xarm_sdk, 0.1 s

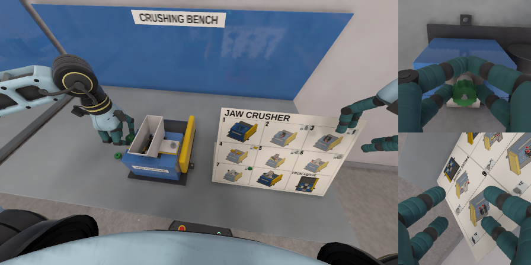R 332 -332 314, 0 -1 -100, 87 49 0, 36, tips 19 -26 131, 19 26 131, -19 26 131, -19 -26 131. L 365 284 179, 0 0 -100, 100 -1 0, 0, tips 19 7 126, 19 -2 124, -19 -19 130, -19 19 130. Camera 127 7 548, 60 5 -80, 9 -100 0
right.set_servo_cartesian([331.6, -331.8, 314.1, -179.8, 0.4, 119.6])
right.set_gripper_position(278)
right.move_thumb(18.5, -26.2, 130.8)
right.move_index(18.6, 26.4, 131.1)
right.move_middle(-18.6, 26.2, 131.1)
right.move_ring(-18.6, -26.4, 131.1)
left.set_servo_cartesian([364.6, 283.8, 179.4, 180.0, 0.2, 89.4])
left.set_gripper_position(0)
left.move_thumb(18.6, 6.9, 125.7)
left.move_index(18.6, -2.5, 123.7)
left.move_middle(-18.6, -18.6, 130.4)
left.move_ring(-18.6, 18.5, 130.4)

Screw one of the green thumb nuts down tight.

right.set_servo_cartesian([331.4, -332.0, 314.2, -179.8, 0.4, 119.6])
right.set_gripper_position(280)
right.move_thumb(18.5, -26.2, 131.6)
right.move_index(18.6, 26.3, 131.1)
right.move_middle(-18.6, 26.4, 131.2)
right.move_ring(-18.6, -25.8, 131.2)
left.set_servo_cartesian([366.2, 284.0, 180.0, 180.0, 0.2, 80.7])
left.move_thumb(18.6, -11.3, 114.0)
left.move_index(18.6, 22.6, 104.6)
left.move_middle(-18.6, 25.6, 97.3)
left.move_ring(-18.6, -26.0, 98.0)
